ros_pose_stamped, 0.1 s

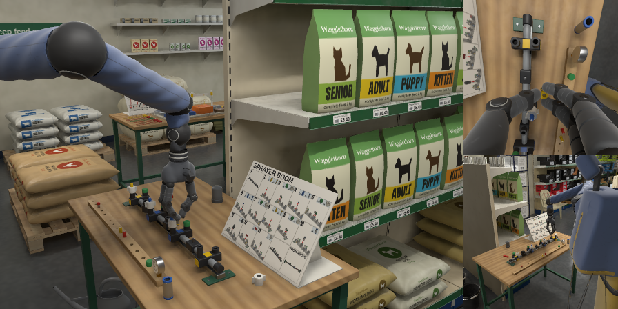R 260 -839 1018, -3 3 -100, -73 69 5, 0, tips 0 -11 177, 15 12 178, -15 12 179. Base. Camera -946 -1318 1584, 93 23 -28, 24 -97 -1
pose: {position: {x: 0.2600, y: -0.8385, z: 1.0185}, orientation: {x: 0.395, y: -0.918, z: -0.023, w: 0.009}}
gripper: {position: 0.0004}
thumb: {thumb_x: 0.0000, thumb_y: -0.0110, thumb_z: 0.1768}
index: {index_x: 0.0152, index_y: 0.0117, index_z: 0.1783}
middle: {middle_x: -0.0152, middle_y: 0.0121, middle_z: 0.1786}
base: {forward: 0.0000, left: 0.0000, turn_left: 0.000}

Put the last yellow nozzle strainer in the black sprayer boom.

pose: {position: {x: 0.2369, y: -0.8752, z: 1.0179}, orientation: {x: 0.395, y: -0.918, z: -0.024, w: 0.011}}
gripper: {position: 0.0005}
thumb: {thumb_x: 0.0000, thumb_y: -0.0074, thumb_z: 0.1752}
index: {index_x: 0.0152, index_y: 0.0093, index_z: 0.1767}
middle: {middle_x: -0.0152, middle_y: 0.0088, middle_z: 0.1771}
